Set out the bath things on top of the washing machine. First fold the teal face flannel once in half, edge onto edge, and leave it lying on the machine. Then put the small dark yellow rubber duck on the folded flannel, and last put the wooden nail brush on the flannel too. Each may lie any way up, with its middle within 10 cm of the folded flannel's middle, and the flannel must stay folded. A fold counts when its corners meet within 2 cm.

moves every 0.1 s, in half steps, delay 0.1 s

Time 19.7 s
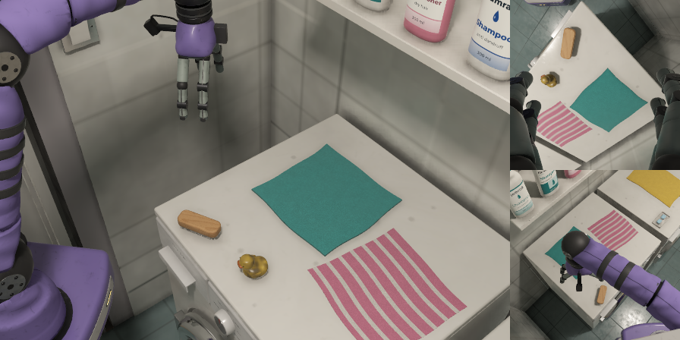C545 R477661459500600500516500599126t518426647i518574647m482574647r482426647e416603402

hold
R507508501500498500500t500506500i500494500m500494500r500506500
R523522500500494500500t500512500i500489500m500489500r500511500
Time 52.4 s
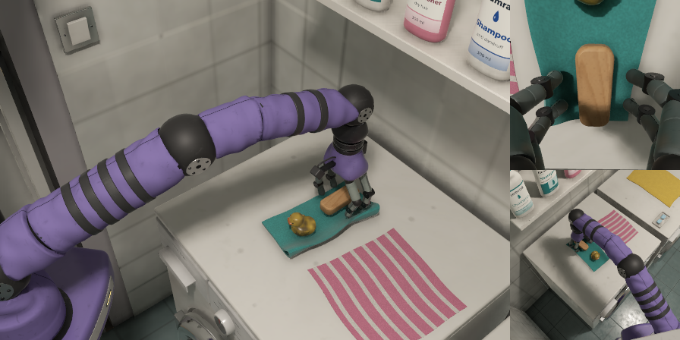C545 R547730452500600500438500579067t519458646i518542647m482542647r482458647e474654413

R500488500
R498476499
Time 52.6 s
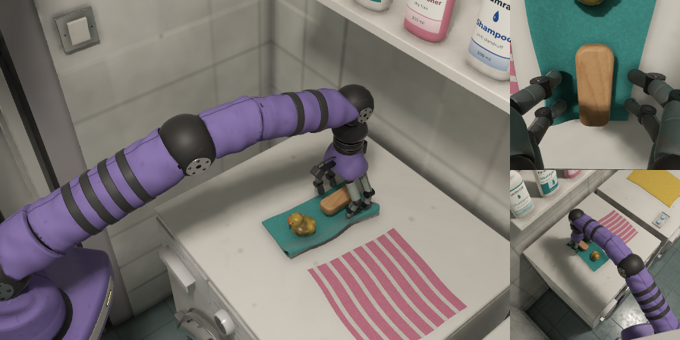C545 R547729452500600500438500579069t519458646i518542647m482542647r482458647e474654413

R498460499
R497446498
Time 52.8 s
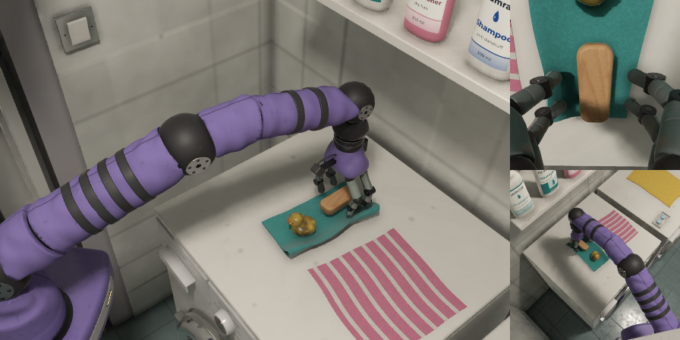C545 R547727452500600500438500579069t519457646i518542647m482542647r482458647e474654413

R487434494
R476428489
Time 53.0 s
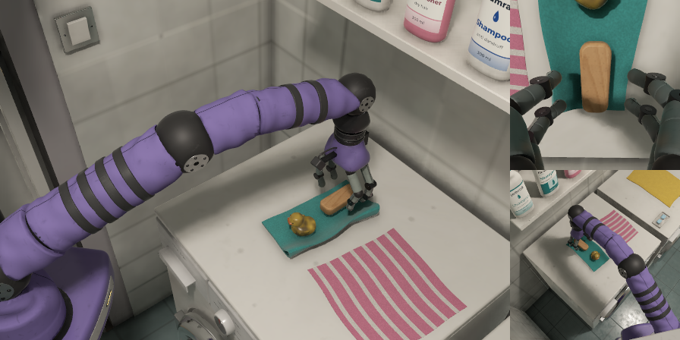C545 R547721452500600500438500579069t519457646i518542647m482542647r482458647e473652413

R470434484
R468448482
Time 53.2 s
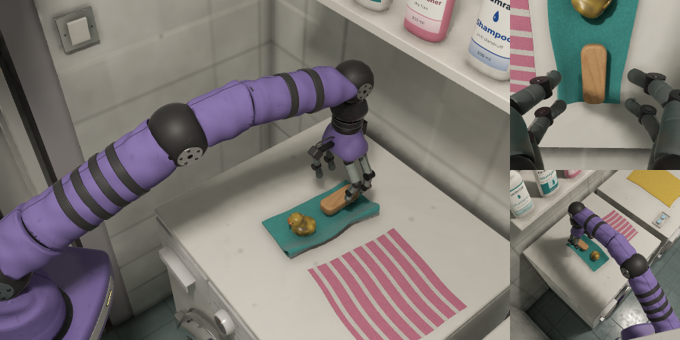C545 R545715451501600500438500579069t519457646i518542647m482542647r482458647e470646411

R471464485
R479476488e479470494
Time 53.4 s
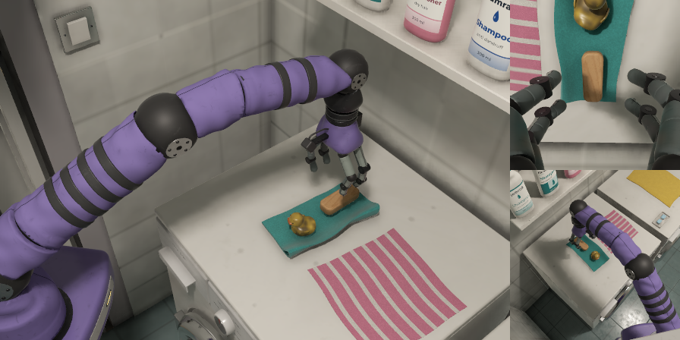C545 R540708449501600500438501579069t519457646i518542647m482542647r482458647e467640409

R488488496e489486501
Re498496503
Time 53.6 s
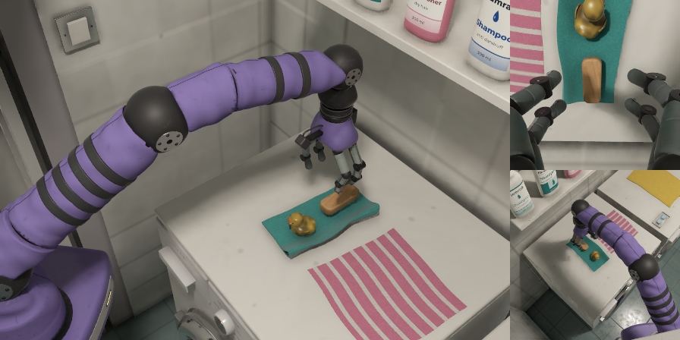C545 R538705448501600500438500579069t519457646i518542647m482542647r482458647e465636408

hold
hold
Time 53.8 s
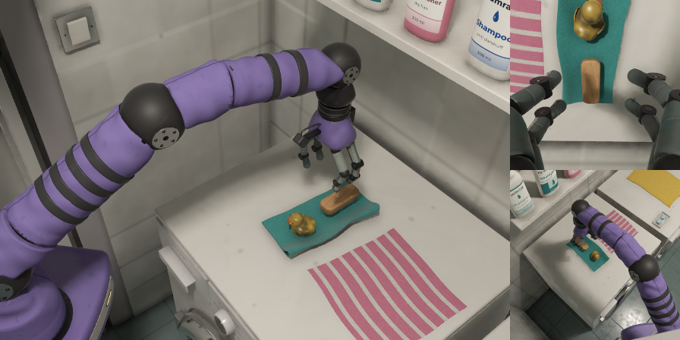C545 R537704447500600500438500579069t519457646i518542647m482542647r482458647e464636408

hold
hold
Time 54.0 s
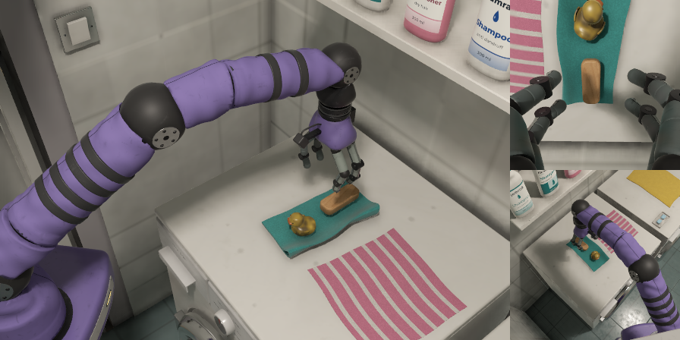C545 R537704447500600500438500579069t519457646i518542647m482542647r482458647e464636408

hold
hold
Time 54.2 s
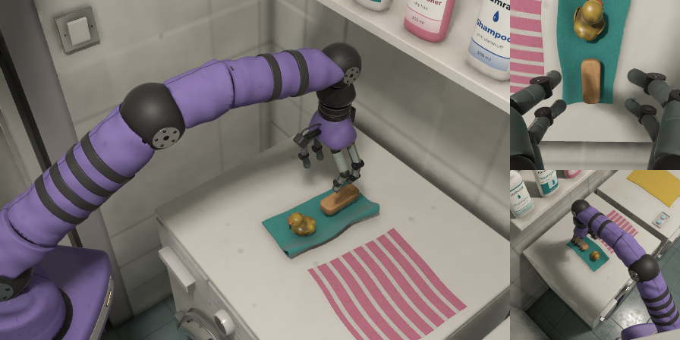C545 R537704447500600500438500579069t519457646i518542647m482542647r482458647e464636408

hold
hold
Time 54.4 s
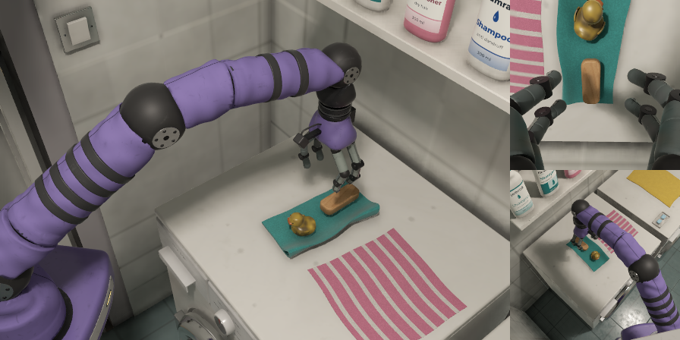C545 R537704447500600500438500579069t519457646i518542647m482542647r482458647e464636408

done
